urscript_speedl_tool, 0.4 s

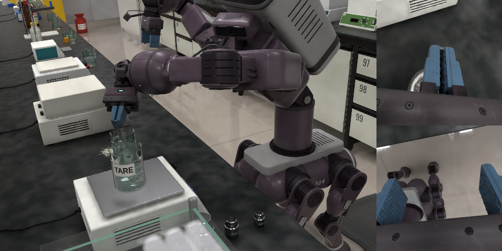R -183 349 1617, -17 98 -7, -42 0 91, 94. L -228 431 1004, -12 52 -85, -99 -1 13, 5. Camera 574, -3 42 91, 100 7 0

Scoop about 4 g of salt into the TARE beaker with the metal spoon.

speedl(in_tool([0.000, 0.000, 0.000, 0.00, 0.00, 0.00]), a=5) # right
rq_move(0) # right
speedl(in_tool([0.055, 0.002, 0.037, 0.01, -0.71, -0.01]), a=5) # left
rq_move(255) # left
